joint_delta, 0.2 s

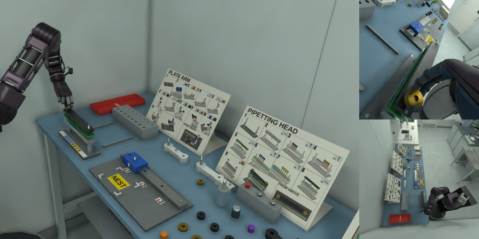R joints 136 0 -142 103 134 -81 167, 413 -79 146, 0 1 -100, -27 -96 -1, 20, tips 13 22 104, 20 55 106, 5 54 105, -8 36 47, -18 35 42. Torso joints 621. Base. Camera -433 -1224 800, 75 48 -45, 56 -82 7

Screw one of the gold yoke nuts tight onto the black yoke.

R499500501499497500496485t500505499i499496499m500498499r500499500l500500500 B500500500
